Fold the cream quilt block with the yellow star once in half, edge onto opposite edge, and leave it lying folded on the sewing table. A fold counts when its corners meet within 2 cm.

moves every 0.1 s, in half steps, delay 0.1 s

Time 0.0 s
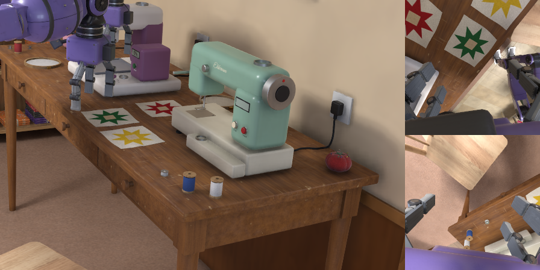C520 R441628644500600500524500597128e385578582 L440630765500600500476500403128e373550813

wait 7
R504502511500516500495
R508502525500534500486
R513504540500550500500
R515506552500564500476
R518508558500574500500
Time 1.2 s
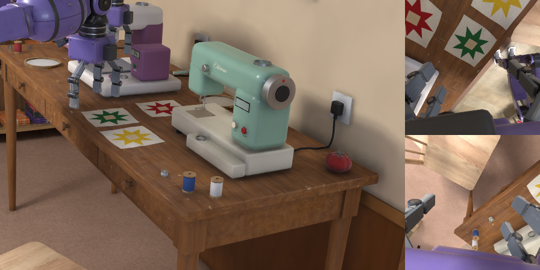C520 R443628649500600500546500589128e388578586 L440630765500600500476500403128e373550813

R519508560500578500472e534490541
R519508560500578500500e535486547
R519508560500578500491e533488547
R519510560500578498500
R519512560502578498487
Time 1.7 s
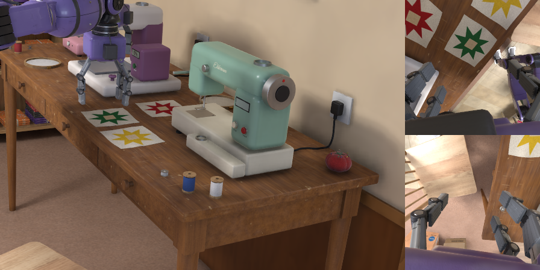C520 R448631665499600499594501534086e398576598 L440630765500600500476500403128e373550813

R519512560502578500500
R519512560500578500487
R519514560500580498500
R518516558500580498488
R518516558502578498500e519492549
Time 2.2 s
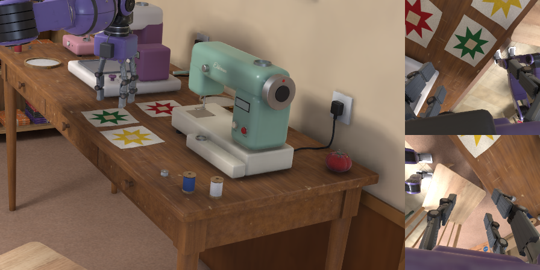C520 R453634682499600499591500459064e406575613 L440630765500600500476500403128e373550813

R518516558502578498491
R518518558500578500500
R518522558500578500500
R518522558500580498500
R518524556500580498500
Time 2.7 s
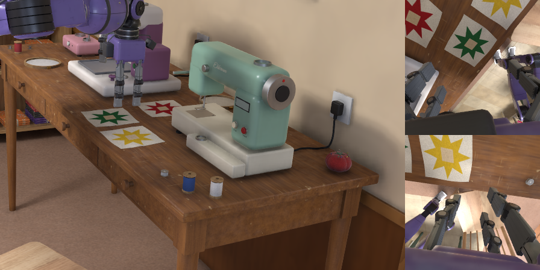C520 R458639697499600499545500411047e412575628 L440630765500600500476500403128e373550813

R516526554502578498500
R515530552502578498500
R517532552500578498500
R517534552500578500500
R515534548500576500500
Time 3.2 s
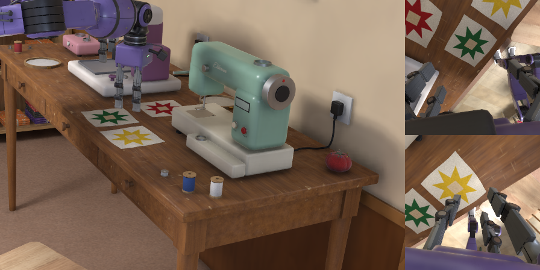C520 R463647713500600500464499407047e415578645 L440630765500600500476500403128e373550813

R514534542500572498500
R509530531502556498500
R506522521502540498500
R504510511500522498500
hold
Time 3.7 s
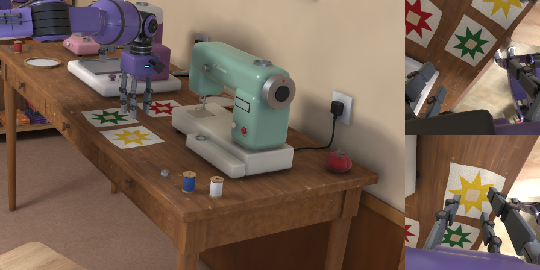C520 R465655723499600500420499440047e416583656 L440630765500600500476500403128e373550813

hold
R502500498
R500504498
R494520503
R489538506e503512504
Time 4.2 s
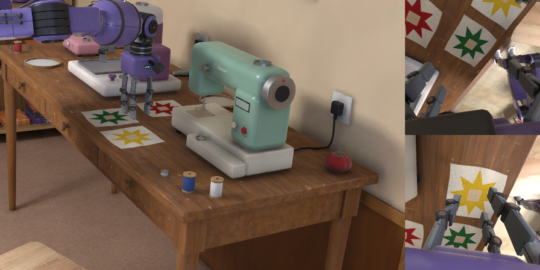C520 R466656724500600500416500445047e416583657 L440630765500600500476500403128e373550813

R485552507e502518500
R487556506e502522500
R491552506
R493544505
R496532503
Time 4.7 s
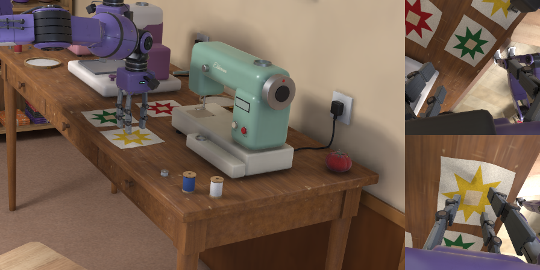C520 R463669726500600500416500445047e416588658 L440630765500600500476500403128e373550813

R498524500
R500514500
R500508500
R500510500
hold
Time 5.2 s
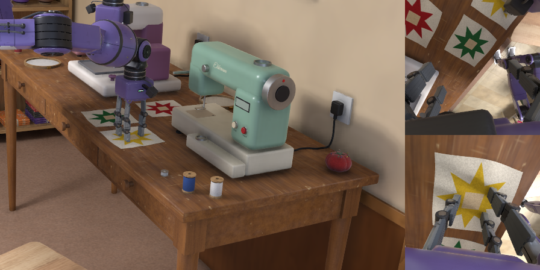C520 R462674726500600500416500445047e416591658 L440630765500600500476500403128e373550813

R500510500500498500500
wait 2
R502508500500500500495
R502506502500500500490
R502504502
R502504502500500500490
R502504502500500500493
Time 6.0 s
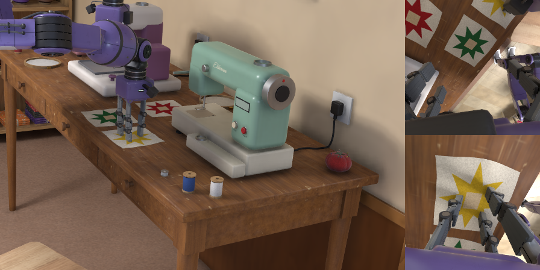C520 R462674726500600500417500445038e416592659 L440630765500600500476500403128e373550813

R502504502500500500490
R504504501
R504504501500500500494
hold
R502504502500500500494
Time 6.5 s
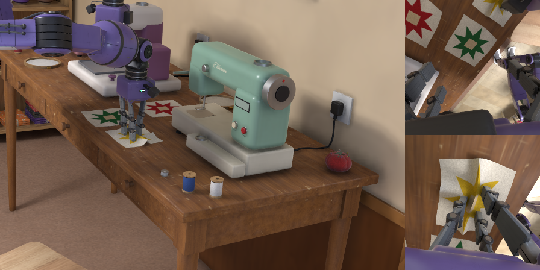C520 R463674727500600500416500445019e416592660 L440630765500600500476500403128e373550813

hold
R502504502500500500496
hold
R502502502500500500497
hold
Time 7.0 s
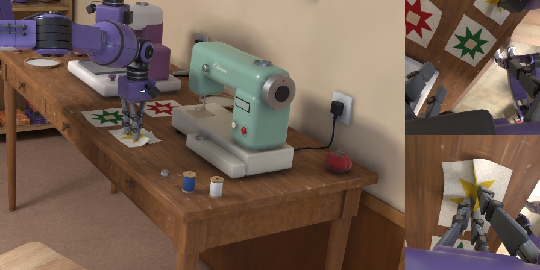C520 R464675727500600500416500445008e416592660 L440630765500600500476500403128e373550813

R504502501
R504502501
R502502502
hold
hold
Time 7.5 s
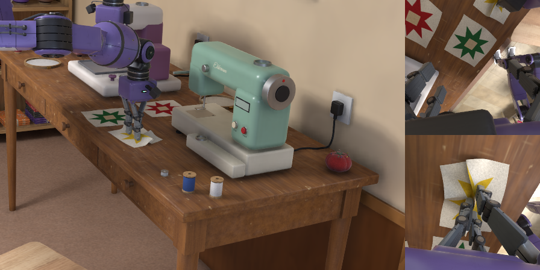C520 R464675727500600500416500445001e416593661 L440630765500600500476500403128e373550813

R500500498508500486500
R497498496518500473500
R495498495521500470500
R495496495519500470500
R495496497519500470500
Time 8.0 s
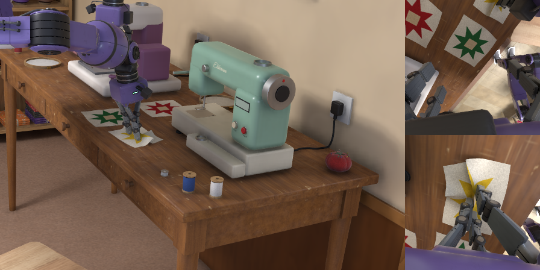C520 R464675727519598512418522446001e417588650 L440630765500600500476500403128e372550813

R495498497521500470500
R495496497521498470500
R493496497519498470500
R494498499519500472500e495530448
R496496499521500472500e493560436
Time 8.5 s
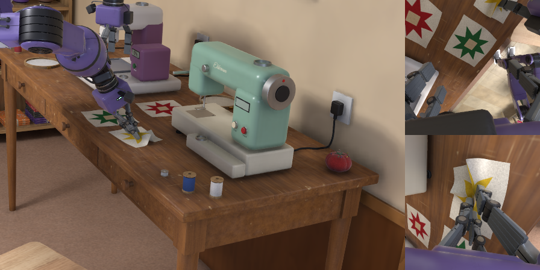C520 R462673726545584529430554453001e415584636 L440630765500600500476500403128e373550813

R498492498521500470500e491580437
R500486498519500468500e485592440
R502480500518500473500e483588450
R508472501516500477500e481574461
R511470502510502486500e488550478
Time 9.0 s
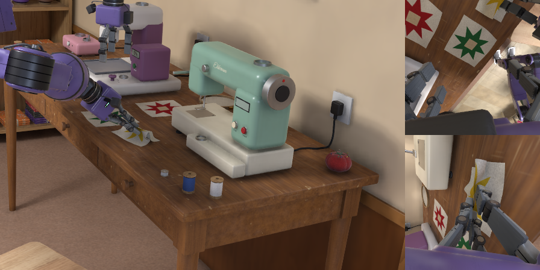C520 R462669726564563543447578465001e412604620 L440630765500600500476500403128e373550813

R513464506503502493500e495526493
R514464508500500498500e498516498
R514464510e498512502
R514472508e499512504
R511480506e501510506
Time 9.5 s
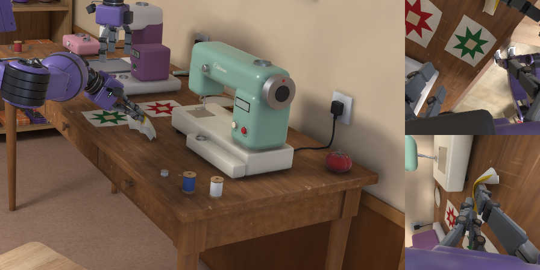C520 R465661728567559545451581468001e410612617 L440630765500600500476500403128e373550813

R509486506e501510504
R507490505e499514504
hold
hold
hold
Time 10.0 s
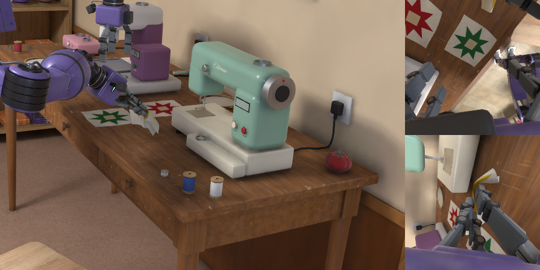C520 R467657729567559545451581468001e410614618 L440630765500600500476500403128e373550813

hold
hold
hold
hold
hold
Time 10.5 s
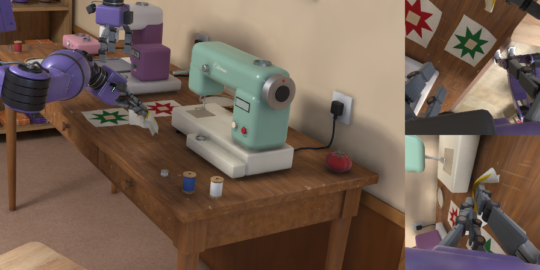C520 R467657729567559545451581468001e410614618 L440630765500600500476500403128e373550813

hold
hold
hold
hold
hold
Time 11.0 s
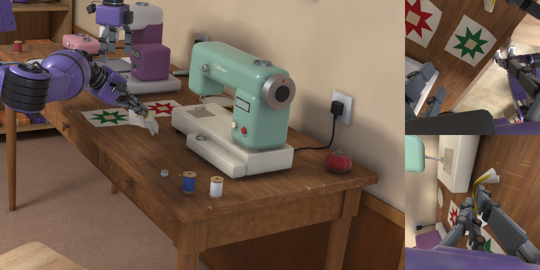C520 R467657729567559545451581468001e410614618 L440630765500600500476500403128e373550813

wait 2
R495506497
R486514492502500498500e490530490
R479518485e483550483
R472520481e478556479
R468520479e474558478
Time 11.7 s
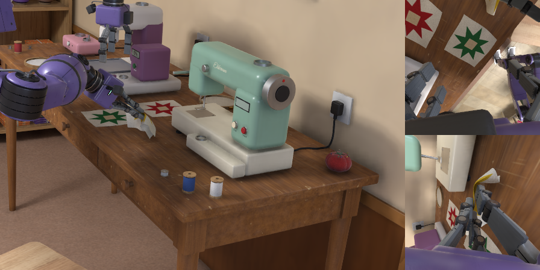C520 R464659727568558545451581468001e408620616 L440630765500600500476500403128e373550813

R466522480e470560479
R468524479e468556481
R470528479e470546481
R473528482e471544483
R475528484e467550487
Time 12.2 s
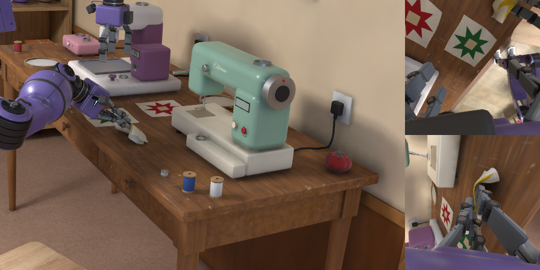C520 R455666721568558545452582468001e400635610 L440630765500600500476500403128e373550813

R478528488e472540491
R484526489
R486520492
R489512494500500500519
R497498496
